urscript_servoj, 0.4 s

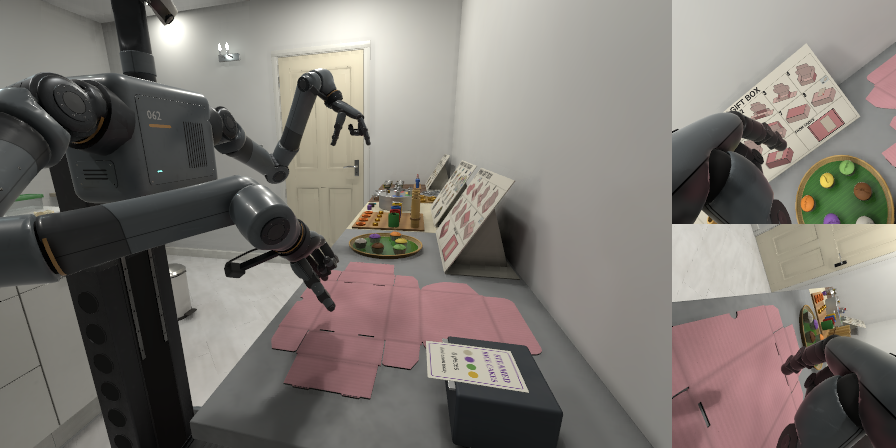R joints 15 56 -32 125 77 -51 -72, 495 -103 99, 50 20 -85, -27 96 7, 71, tips 17 -13 122, 29 105 124, 6 44 75, -13 40 67. L joints 11 55 31 131 64 -110 22, 449 408 370, 0 0 -100, -100 0 0, 71, tips 17 13 122, 29 -105 124, 6 -44 75, -13 -40 67. Torso joints 739. Base. Camera 638 -622 362, -23 94 -25, 97 23 -2
servoj([0.2578, 0.9831, -0.5526, 2.1784, 1.3510, -0.8841, -1.2521]) # right
rq_move(67) # right
set_thumb([0.017, -0.013, 0.122]) # right
set_index([0.029, 0.105, 0.124]) # right
set_middle([0.006, 0.044, 0.075]) # right
set_ring([-0.013, 0.040, 0.067]) # right
servoj([0.1951, 0.9657, 0.5393, 2.2934, 1.1223, -1.9242, 0.3916]) # left
rq_move(67) # left
set_thumb([0.017, 0.013, 0.122]) # left
set_index([0.029, -0.105, 0.124]) # left
set_middle([0.006, -0.044, 0.075]) # left
set_ring([-0.013, -0.040, 0.067]) # left
set_torso([0.739])
set_base([0.000, 0.000, 0.0000])

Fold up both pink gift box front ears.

servoj([0.1636, 1.0059, -0.3981, 2.1776, 1.5114, -1.1306, -0.9659]) # right
rq_move(66) # right
set_index([0.029, 0.105, 0.123]) # right
rq_move(66) # left
set_index([0.029, -0.105, 0.123]) # left
set_ring([-0.013, -0.040, 0.066]) # left
